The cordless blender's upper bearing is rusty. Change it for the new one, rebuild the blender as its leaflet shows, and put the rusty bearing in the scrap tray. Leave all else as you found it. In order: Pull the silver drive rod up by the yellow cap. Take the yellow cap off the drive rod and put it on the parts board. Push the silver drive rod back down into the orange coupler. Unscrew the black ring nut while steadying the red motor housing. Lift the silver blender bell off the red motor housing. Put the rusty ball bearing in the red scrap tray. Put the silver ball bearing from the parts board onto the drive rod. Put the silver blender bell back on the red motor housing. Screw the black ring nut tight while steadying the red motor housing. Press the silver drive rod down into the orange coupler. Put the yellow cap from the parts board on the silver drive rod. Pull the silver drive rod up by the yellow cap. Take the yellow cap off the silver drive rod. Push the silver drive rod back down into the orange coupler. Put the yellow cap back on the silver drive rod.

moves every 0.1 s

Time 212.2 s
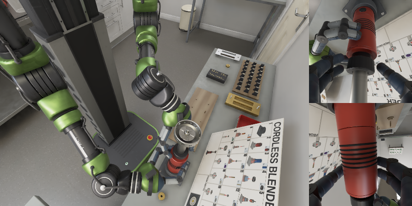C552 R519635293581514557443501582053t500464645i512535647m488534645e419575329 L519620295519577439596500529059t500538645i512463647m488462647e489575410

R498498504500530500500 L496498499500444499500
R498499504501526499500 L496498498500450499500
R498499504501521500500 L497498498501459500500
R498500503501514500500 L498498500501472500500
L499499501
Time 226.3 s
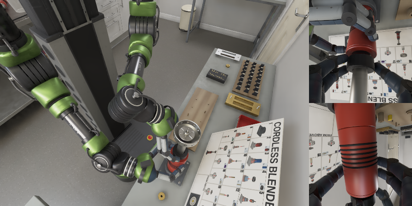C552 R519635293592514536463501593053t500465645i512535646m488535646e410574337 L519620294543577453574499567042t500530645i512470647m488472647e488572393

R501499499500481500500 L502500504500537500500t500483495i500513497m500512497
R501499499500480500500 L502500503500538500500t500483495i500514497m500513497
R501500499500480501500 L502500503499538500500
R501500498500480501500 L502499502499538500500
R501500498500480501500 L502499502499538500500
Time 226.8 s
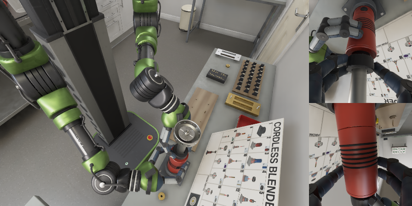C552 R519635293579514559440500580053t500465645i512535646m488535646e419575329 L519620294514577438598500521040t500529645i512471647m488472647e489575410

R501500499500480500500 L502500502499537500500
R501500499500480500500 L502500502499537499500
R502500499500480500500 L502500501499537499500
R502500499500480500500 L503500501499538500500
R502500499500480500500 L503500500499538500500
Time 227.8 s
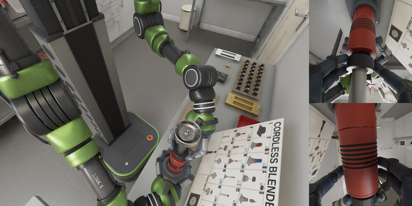C552 R520635292540514591408500540053t500465645i512536646m488535646e441568300 L520620294455577455570500429040t500529645i512471647m488473647e492574409

L501499500499518500500
hold
hold
R499499502
hold
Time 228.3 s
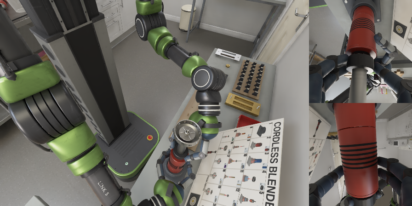C552 R520635293535514593406500535053t500465645i512535646m488535646e446565294 L520620294450577460562499421040t500529645i512471647m488472647e494574405

L500499501
hold
Lt500492498i500507498m500507498
L500499501499499500500t500501500i500501500m500501500
R499499502500502500500 L500499502499493500500t500502500i500499500m500498500
R498499502500507500500 L499499503500485500500t500503500i500497500m500497500
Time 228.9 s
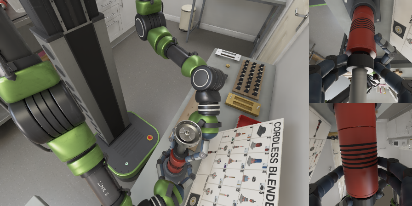C552 R520635292535514592407500536053t500465645i512535646m488535646e446565294 L520620294452577458564499424044t500531645i512469647m488471647e494574405

R497500503500512500500 L498500504500476500500t500503500i500496500m500496500
R497499503499517500500 L496500504500467500500t500507500i500493500m500491500
R497499503500520500500 L495500504500462500500m500493500
R497499503500523500500 L495499502499458500500
R497499503500524499500 L496498501499456500500
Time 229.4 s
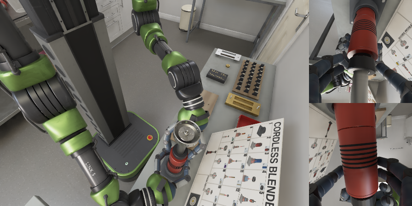C552 R519635293556514582417500556053t500464645i512535646m488535646e434572309 L519621295475578442592501461058t500538645i512463647m488463647e489575415

R498499503500525499500 L497498500499454499500t500501501
R498499503500527499500 L498498500499450499500
R497499504500528500500 L498497500499446498500
R497499504500529500500 L498496499498444498500
R497499504500530500500 L497496499499443498500
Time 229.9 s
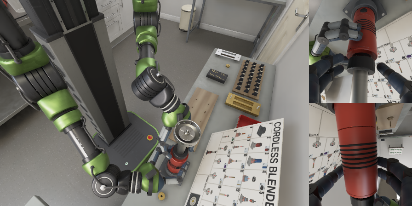C552 R519635293581515557443501582053t500464645i512535646m488535646e420575327 L519621295519577439596500529060t500539646i512462647m488462647e489575412

R497498504500530499500 L497497498499443498500
R497499504500529499500 L496498498500446499500
R498499503501525500500 L496498499501454499500
R498500503501518500500 L497498500501465500500
hold
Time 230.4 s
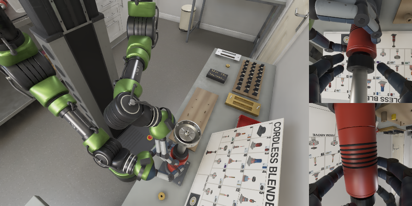C552 R519635293595514527473501596053t500464645i512535646m488535646e408573337 L519620294553576462559499581059t500539646i512462647m488462647e487571389

R499499502500505500500 L499499501501490501500
R499499502
hold
hold
hold
L500499501500501500500t500496500i500503500m500504500
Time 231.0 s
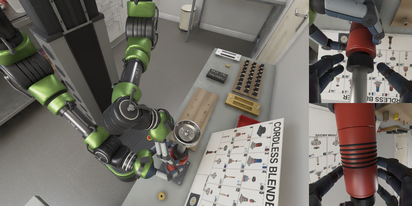C552 R518635293596514524476501597053t500464645i512535646m488535646e406573338 L519620294554577466555499584059t500539646i512462647m488462647e487570385

R499499501500499500500 Lt500495500i500505500m500505500
L500500502500502500500t500495500i500505500m500505500
L500500502500502500500t500495500i500505500m500506500
R500499502500499500500 L500500502500503500500t500494500i500505500m500506500
R500499501500498500500 L500499502499503500500t500494500i500505500m500506500
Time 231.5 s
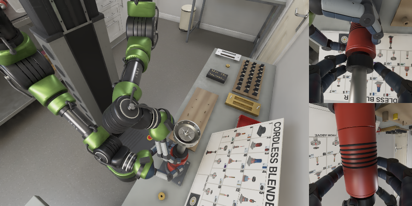C552 R518635293596514525475501597053t500464645i512535646m488535646e406573338 L519620294553577465556499583046t500532646i512468647m488469647e487570386

R500499501500496500500 L500499502500507500500t500494500i500505500m500506500
R500499500500494500500 L501499502500512500500t500496499i500503499m500503499
R501499500500490500500 L501500503500520500500t500490497i500507498m500508498
R501499499500485500500 L502500503499528500500t500484495i500512497m500512496
R501499499500482500500 L502500503499534500500t500483495i500513497m500514496
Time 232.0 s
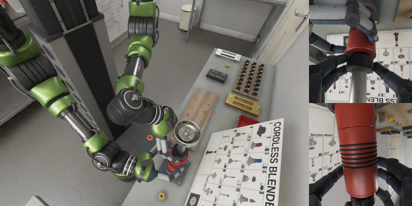C552 R518635293593514534465501594053t500464645i512535646m488535646e410574337 L519620294545577455571499570041t500529645i512470647m488472647e488572393

R501499499500481500500 L503499503499537500500t500483495i500514497m500514496
R502499499500481500500 L503499503500538500500
R502499499500480500500 L502499503499538499500
R501499499500480500500 L502499502499537499500
R501499499500480500500 L502499502499537499500
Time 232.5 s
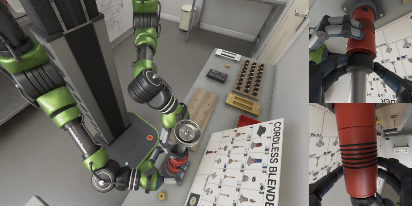C552 R519635293581514557442501582053t500464645i512535646m488535646e419575329 L519621294517577439597499526040t500529645i512471646m488472647e489575411

R501499499500480500500m500486496 L502499502499537500500
R502500499500480501500 L502499501499537500500
R502500499500480501500 L502499501499537500500
R502500499500480500500 L502499501499537500500
R502499499500480500500 L503499501499537500500
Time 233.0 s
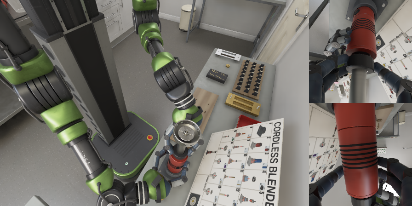C552 R519635293563514576423500564053t500465645i512535646m488535646e429573316 L520621295484578439597500475040t500529645i512471646m488472647e488575416

R502499499500480500500 L503499500499537500500
R502499499499480500500 L503499499499537500500
R502499499499481500500 L502499499499537500500
R502500500499483500500 L502499499499533500500
R501499500500486500500 L501498499499527500500
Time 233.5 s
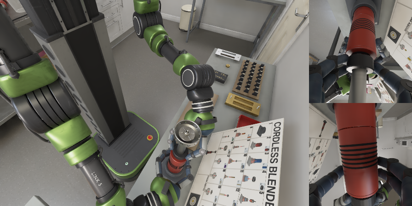C552 R520635293542514590409500542053t500465645i512535646m488535646e441568300 L520621294457577453573499432040t500529645i512471646m488472647e492575409

R501499501500490500500 L500498500499518501500
hold
hold
R499499502
hold
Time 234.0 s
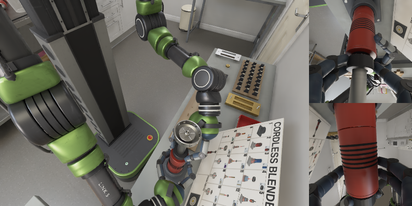C552 R520635293534514593406500534053t500465645i512535646m488535646e447564293 L520621294450577460562499421040t500529645i512471646m488472647e494574405

hold
L499499502500499500500t500491498i500506499m500507499
R499499501500502500500 L499499502500497500500t500501500i500501500m500501500
R499499502500505500500 L499499502500490500500t500502500i500499500m500499500
R498499502500510500500 L498499503500481500500t500502500i500497500m500497500
R497499503499515500500 L497500504500471500500t500503500i500496500m500496500
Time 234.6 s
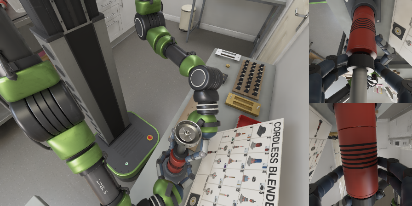C552 R520635293538514592407500538053t500464645i512535646m488535645e444566297 L520621294454577456568500427045t500532645i512470647m488471647e493574407

R497499503500519500500 L497500504500464500500t500507500i500492500m500492500
R497499503500522500500 L496499504500460499500t500508500i500494500
R497499503500523500500 L496498502499457499500t500505500
R497499503500524500500 L497498501499455499500
R497499503500526500500 L497498500499451499500
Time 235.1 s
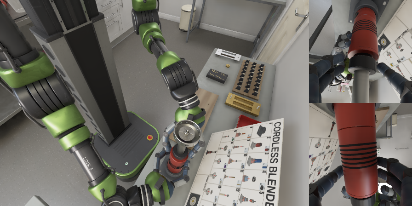C552 R519635293561515578421500562053t500464645i512535646m488535645e430573315 L519621295482578440596501472059t500539645i512463647m488463647e488575417

R497499503500528499500 L498497500499448499500
R497499503500529499500 L498496499498445498500
R497499504501530499500 L497496499498443498500
R497499504501530499500 L497497498499443498500
R497499504501529499500 L496498498500444499500
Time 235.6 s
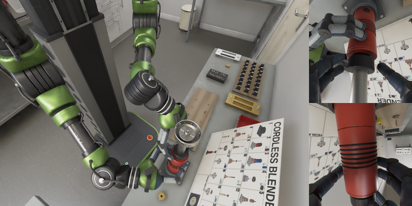C552 R519635293586514549450501587053t500464645i512535646m488535645e416574332 L519621294528577442590500544059t500539645i512463647m488463647e489574405

R497499504500526500500 L496498498501450499500
R497499504500521500500 L496498499501459500500
R498500503501514501500t500515497i500487498m500487498 L498498500501472500500
hold
hold
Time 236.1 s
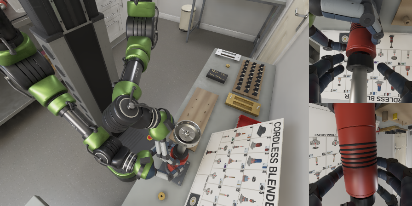C552 R519635293596514525475500597052t500465645i512534646m488534645e406573338 L519620294554576465556499583059t500539645i512463647m488463647e487570386

Rt500517497
hold
hold
R499499501500500500500 Lt500495500i500505500m500505500
L499500501500501500500
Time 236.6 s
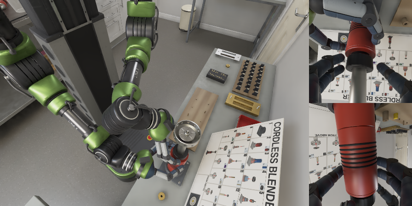C552 R518635293596514524475500597053t500464645i512534646m488534645e406573338 L519620294554577466554499584056t500537645i512465647m488465647e487570385

R499499501500499500500 Lt500495500i500505500m500505500
Lt500495500i500505500m500506500
R499500501500498500500 L499499501500501500500t500495500i500505500m500506500
R500500501500498500500 Lt500495500i500505500m500506500
R500499501500496500500 L500499501500503500500t500495500i500500499m500501500
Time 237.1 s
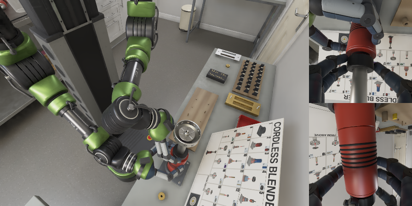C552 R518635293595514526473500596053t500464645i512535646m488534645e407573338 L519620294554577465556499583044t500531646i512470647m488471647e487570385

R500499500500493500500 L500499502500504500500t500497499i500502499m500503499
R500499500500488500500 L501499502500507500500t500491498i500507499m500508498
R501499499500483500500 L501499502500510500500t500486496i500513498m500513497
R502500499500480500500 L501499502500511500500t500484495i500513497m500514496
R502500499500478500500 L501499502500512500500t500484495i500514497m500515496
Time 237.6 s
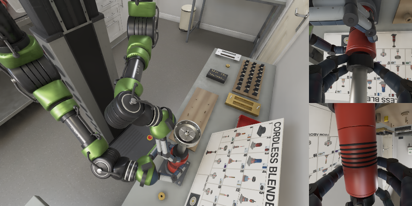C552 R519635293589514543456501590053t500464645i512535646m488535645e412574335 L519620294549577460564499577040t500529645i512471646m488472647e487571389

R501500499500478500500 L500499502500512500500
R501500499500478500500 L500499502499513500500i500513497
R501500499500478501500 L500499502499513500500
R502500499500478501500 L500499502500512500500t500485496
R502500499500478501500 L500500502500512500500
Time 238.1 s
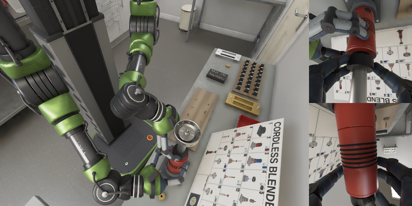C552 R519635293572514568432500573053t500464645i512535646m488535646e423575324 L519620294542577452576499564036t500528644i512475646m488475646e488573396

R502500499500478500500 L500499502500512500500
R502500499500478500500 L501499501500513499500
R503500499500478500500 L501499502500512499500
R503499500499477500500 L501499501500512499500t500483495i500512497m500513496
R503500500499478500500 L501500501499512500500
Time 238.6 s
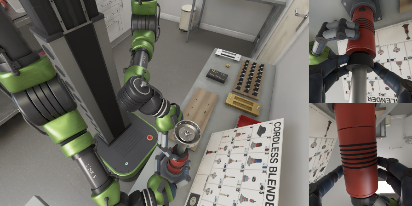C552 R519635293549513586413500550053t500464645i512535646m488535646e435571307 L519620294533577446586499551039t500529645i512473646m488473647e489574402

R503500500499480500500 L500500501499511500500
R502499501500484500500 L500499501499509500500
hold
R501499502499494500500
R500499502
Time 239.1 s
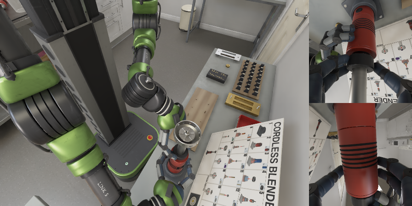C552 R520635292534514593406500535053t500465645i512535646m488535646e446564294 L519620294528577442591499543040t500529645i512473646m488472647e489574406

hold
hold
L500499501500503500500t500480494i500515496m500517495
R500499502500500500500 L500500501500507500500t500478493i500517496m500519494
L501500502500513500500
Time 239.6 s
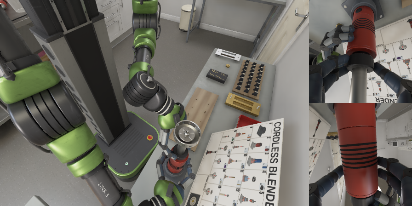C552 R519635292534514593406501534053t500464645i512535646m488535646e447564293 L519620294525577442592499539039t500529645i512473646m488473647e489574407

L501500502500519500500t500477493
L502500502500522500500
L502500502499524499500
L502500501499524499500
L502500501499524500500
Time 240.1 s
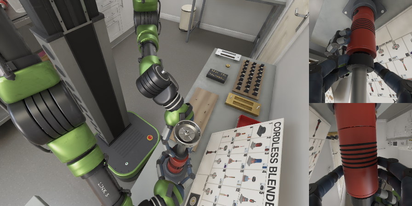C552 R519635292534514593406501534053t500464645i512535646m488535646e447564293 L519620295506577437600499509039t500529645i512473646m488473647e489575414

L501500501499524500500
L502500501499524500500
L501500501499525500500
L502500501499524500500
L501500500499524500500
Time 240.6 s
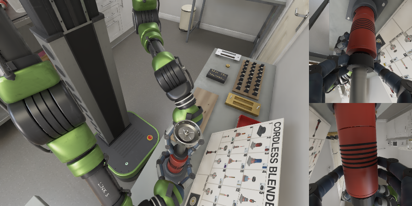C552 R519635292534514593406501534053t500465645i512535646m488535646e447564293 L520620295485577438597500476039t500529645i512473646m488472647e488575417

L502499500499524500500
L502499500500524500500
L502500500500524500500
L502500500499525500500
L501499500499525500500
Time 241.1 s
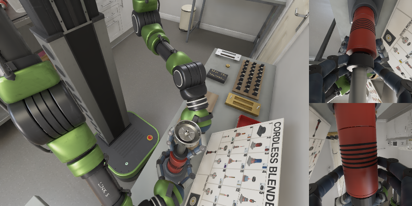C552 R519635292534514593406501534053t500465645i512535646m488535646e447564293 L520620295465577447584500445039t500529645i512473646m488472647e489575413

L501499500499525500500
L501499499499524500500
L501499499499521500500
L501499500499517500500
L500499500499511499500
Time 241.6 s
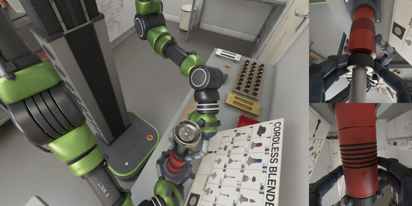C552 R520635292534514593406500534053t500465645i512535646m488535646e447564293 L520620294451577458564499424038t500528645i512473646m488473647e493574406

hold
hold
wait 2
Lt500483495i500514497m500515496
L499499501500498500500t500494499i500505499m500505499
L498499502500490500500t500501500i500499500m500499500
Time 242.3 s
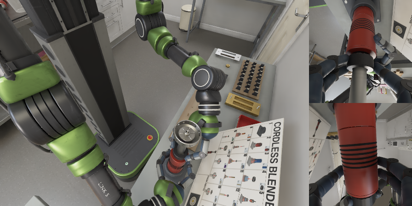C552 R520635292534514593406501534053t500465645i512535646m488535646e447564293 L520620294451577460562499422040t500529645i512472646m488472647e494574405

L498500502500481500500t500502500i500498500m500498500
L497501503500471500500t500503500i500497500m500497500
L496501504500464500500t500503500i500496500m500496500
L496500504499459500500t500508500i500492500m500492500
L496498503499457500500t500508500
